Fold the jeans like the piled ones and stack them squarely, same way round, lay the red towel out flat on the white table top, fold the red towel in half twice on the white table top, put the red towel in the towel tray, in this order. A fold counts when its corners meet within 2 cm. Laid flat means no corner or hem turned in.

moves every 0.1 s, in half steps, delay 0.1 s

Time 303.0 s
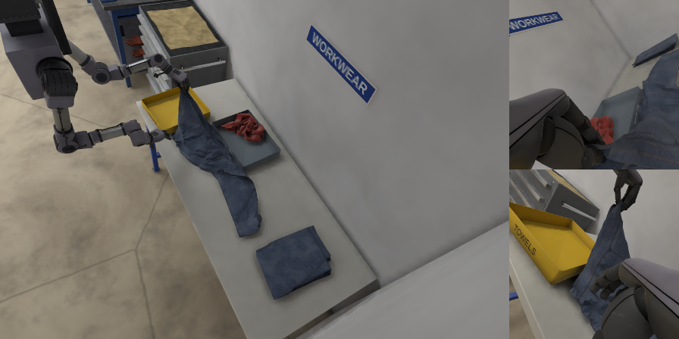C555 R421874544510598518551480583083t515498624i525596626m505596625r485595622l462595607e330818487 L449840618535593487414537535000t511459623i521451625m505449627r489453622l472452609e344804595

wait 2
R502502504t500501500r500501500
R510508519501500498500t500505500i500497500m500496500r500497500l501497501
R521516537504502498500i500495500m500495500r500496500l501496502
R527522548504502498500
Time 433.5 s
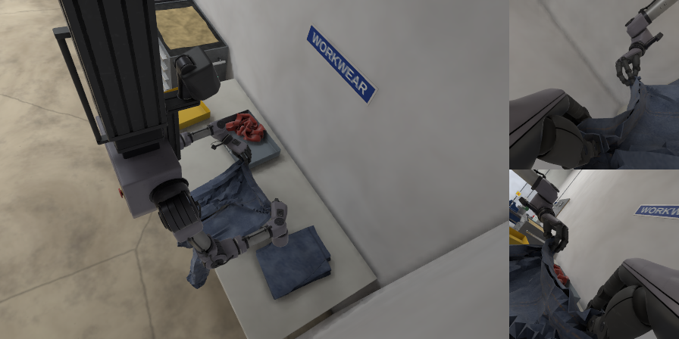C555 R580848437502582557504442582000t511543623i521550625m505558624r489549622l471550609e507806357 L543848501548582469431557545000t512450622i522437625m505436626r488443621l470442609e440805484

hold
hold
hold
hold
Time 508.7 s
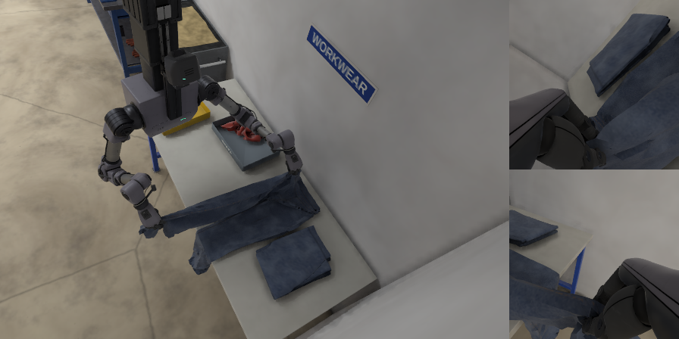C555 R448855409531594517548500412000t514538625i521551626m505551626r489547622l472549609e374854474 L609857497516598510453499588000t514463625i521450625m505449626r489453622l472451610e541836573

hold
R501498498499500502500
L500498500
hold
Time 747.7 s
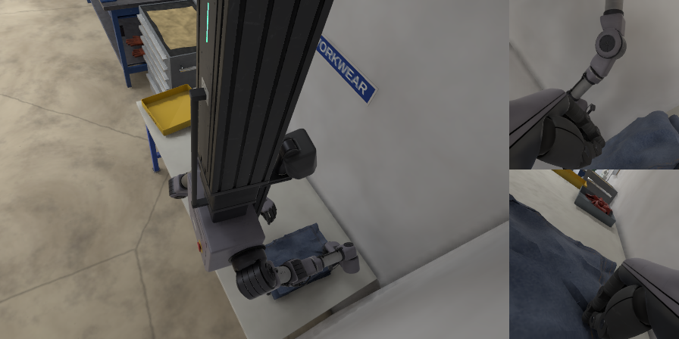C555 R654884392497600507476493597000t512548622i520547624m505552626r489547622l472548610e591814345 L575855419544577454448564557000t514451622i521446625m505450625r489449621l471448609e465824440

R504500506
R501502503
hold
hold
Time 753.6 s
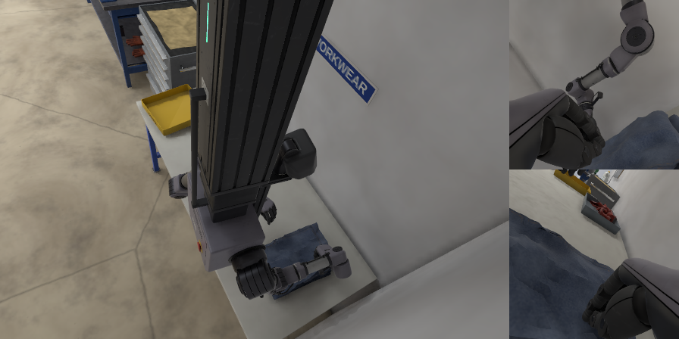C555 R640879385498600507476493597000t512549621i521548624m505553626r489551622l471552610e573826339 L575855419544577454448564557000t514451622i521446625m505450625r489449621l471448609e465824440

R500512500
R500510500i498480490r500496500l501496500
R500510500
R500512500
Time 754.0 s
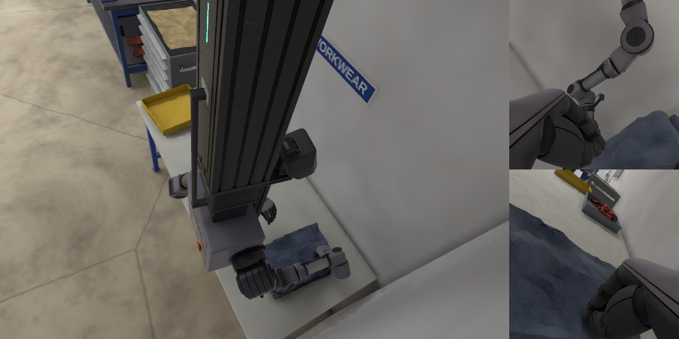C555 R640881385498600507476493597000t512549621i521548624m505553626r489550622l471551610e573826338 L575855419544577454448564557000t514451622i521446625m505450625r489449621l471448609e465824440

R500512500l500499499
R500512500
R500512500
R500512500
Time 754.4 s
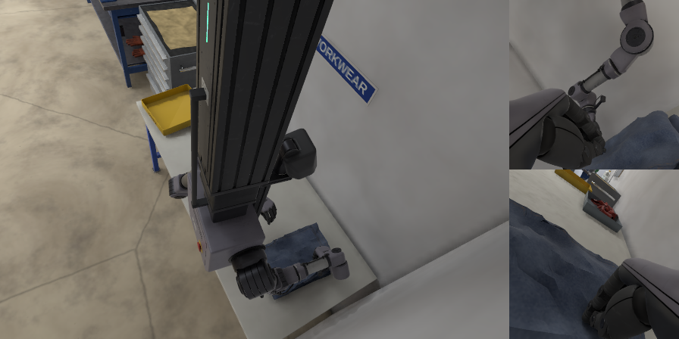C555 R640883385498600507476493597000t512549621i520547624m505553626r489547622l472548609e573826338 L575855419544577454448564557000t514451622i521446625m505450625r489449621l471448609e465824440

R500512500
R500514500
R500514500
R500500500m500487494
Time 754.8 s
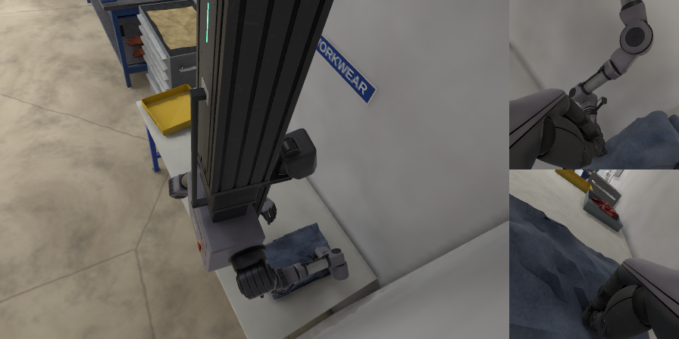C555 R640885385498600507476493597000t512549621i520547624m505553626r489547622l472548609e574826338 L575855419544577454448564557000t514451622i521446625m505450625r489449621l471448609e465824440

R499498497
hold
R500504500
hold
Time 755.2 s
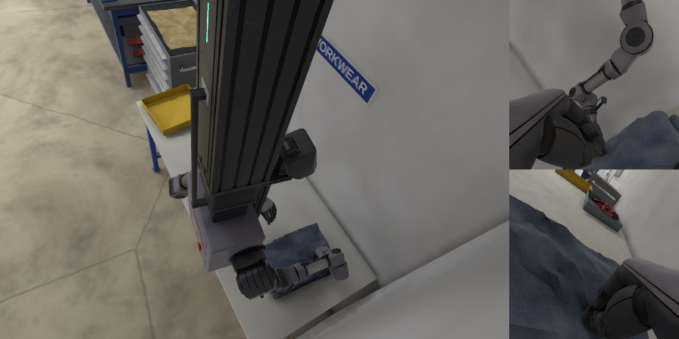C555 R640885385498600507476493597000t512549621i520547624m505553626r489547622l472548609e573826338 L575855419544577454448564557000t514451622i521446625m505450625r489449621l471448609e465824440

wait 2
R499504502
R500506506
R500506511
R501506513
R501504513
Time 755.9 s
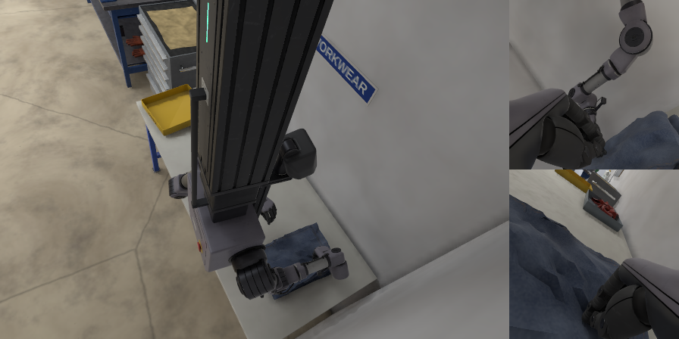C555 R640885386498600507476493597000t512549621i520547624m505552626r489547622l472548609e574826339 L575855419544577454448564557000t514451622i521446625m505450625r489449621l471448609e465824440

R501504515
R501506515
R499506515
R499506515
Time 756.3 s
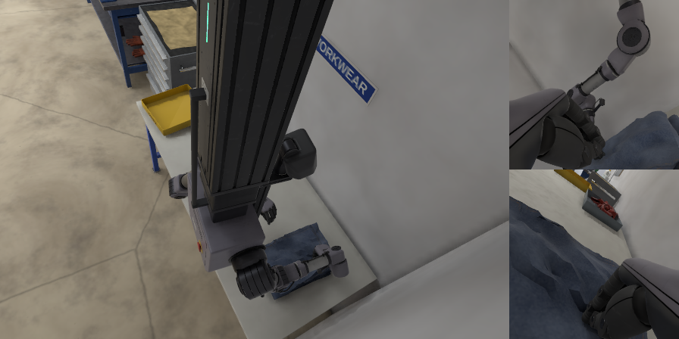C555 R640885388498600507476493597000t512549621i520547624m505552626r489547622l472548609e574825341 L575855419544577454448564557000t514451622i521446625m505450625r489449621l471448609e465824440

R500506517
R500506517
R500506517
R500506517
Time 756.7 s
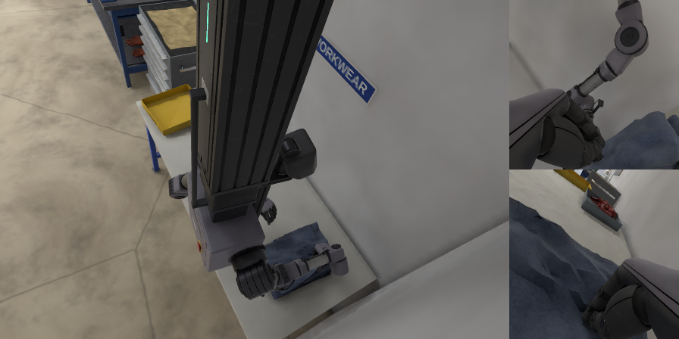C555 R641885390498600507476493597000t512549621i520546624m505552626r489547622l472548609e575824342 L575855419544577454448564557000t514451622i521446625m505450625r489449621l471448609e465824440

R499506519
R499506515
hold
R498506506
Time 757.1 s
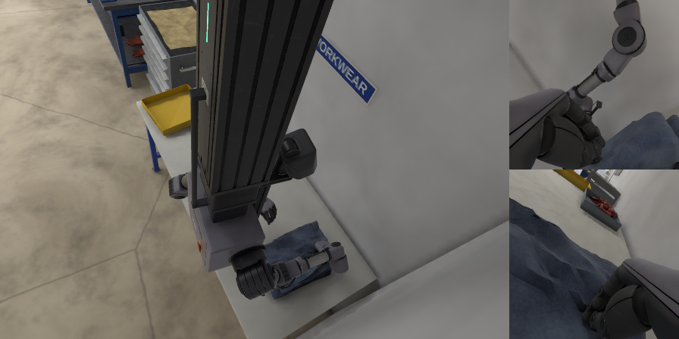C555 R641885392498600506476493597000t512549621i520546624m505552626r489547622l472548609e576823344 L575855419544577454448564557000t514451622i521446625m505450625r489449621l471448609e465824440

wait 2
R498498506
R498490506
R498488506
R497486501
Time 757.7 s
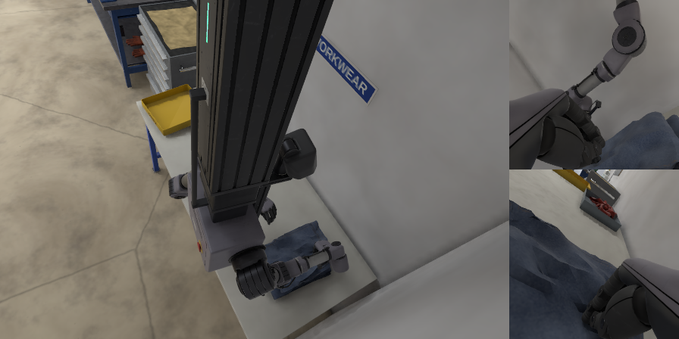C555 R641884393498600507476493597000t512549621i520547624m505552626r489547622l472548609e576823344 L575855419544577454448564557000t514451622i521446625m505450625r489449621l471448609e465824440

R498484499
R500484500
R500484500
R501482498
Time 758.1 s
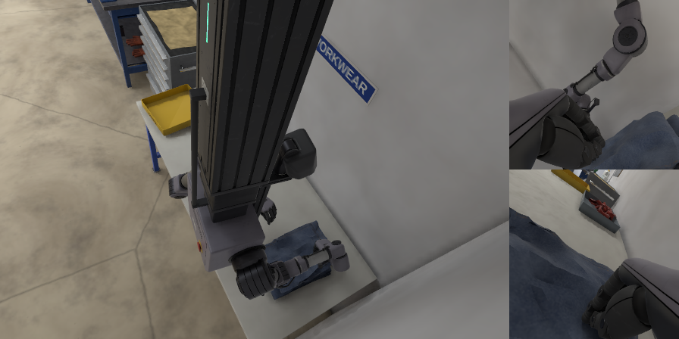C555 R641881393498600507476493597000t512549621i520546624m505553627r489547622l472548609e575823345 L575855419544577454448564557000t514451622i521446625m505450625r489449621l471448609e465824440

R503472486
R508462473
R512454462
R513454460t506515493i499491496m500491495r500504500l499504500
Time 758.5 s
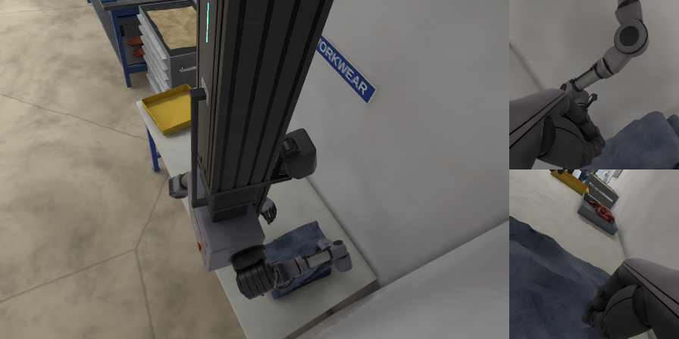C555 R641875390498600507476493597000t512549621i520546624m505553627r489547622l472548609e574824343 L575855419544577454448564557000t514451622i521446625m505450625r489449621l471448609e465824440

R511454459
R511454459
R511452459t506517492i499489495
R511450459t506518491i499488494m500490495
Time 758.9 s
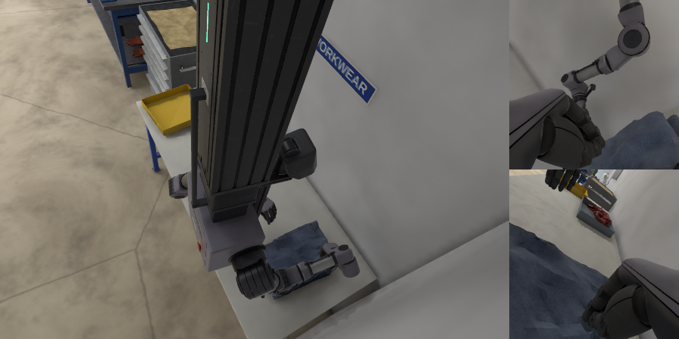C555 R644865382498600507476493597000t512548622i521548625m505553627r489550622l471552609e576825337 L575855419544577454448564557000t514451622i521446625m505450625r489449621l471448609e465824440

R512452457t506519491
R510458461t506520489i499487493m500490494
R507472475t507522488i499486493m500489494
Rt507523487i499485492m500488493
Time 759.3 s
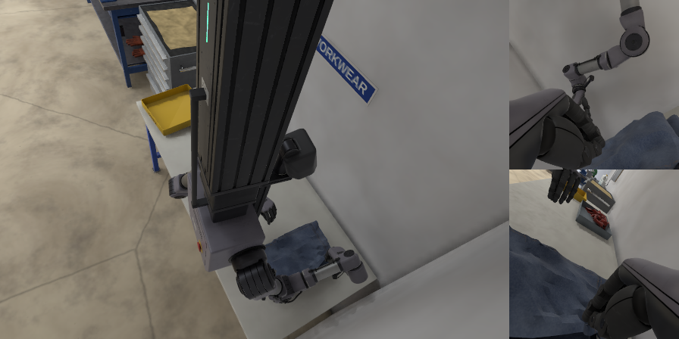C555 R646854372498600507476493597000t512549621i520548624m505553627r489551622l471552609e580825329 L575855419544577454448564557000t514451622i521446625m505450625r489449621l471448609e465824440

Rt508526485i499484492m500487493
hold
hold
Rt507523487i499485493
Ri499486493m500488494
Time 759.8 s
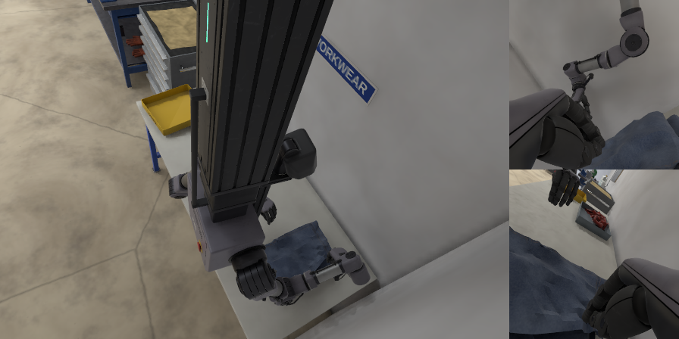C555 R646854372498600507476493597000t512549621i520548624m505553627r489551622l471552609e580825328 L575855419544577454448564557000t514451622i521446625m505450625r489449621l471448609e465824440

Rt507522488
Rt507521489i499487493
hold
Rt507522488i499486493
Rt507524486m500488493 B500501500
Ri499485492 B500504501
Rt507523487i499485493 B499511502
Rt508525485i499484492m500487493 B499519502
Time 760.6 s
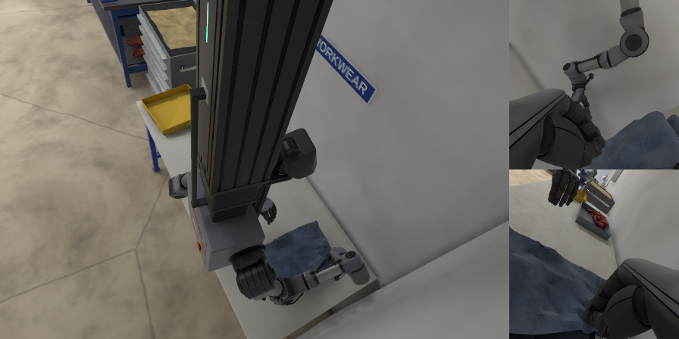C555 R646854372498600507476493597000t512550621i520548624m505554627r489551622l471552609e580825329 L574855419544577454448564557000t514451622i521446625m505450625r489449621l471448609e464824440

B498526503
Rt507524486i499485492 B498532504
B497539506
B497545506
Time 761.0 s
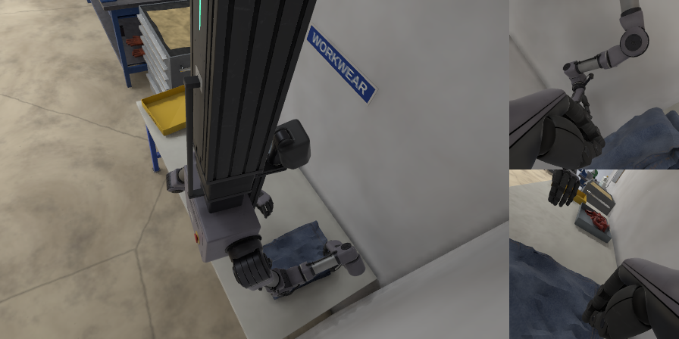C555 R642854383498600507475493597000t512550621i520547624m505554627r489551622l471552609e576825339 L570855429545577454447564556000t514451622i521446625m505450625r489449621l471448609e460824449

Ri499485492 B496552507
Rt508525485 B496557507
B496560508
B496565509
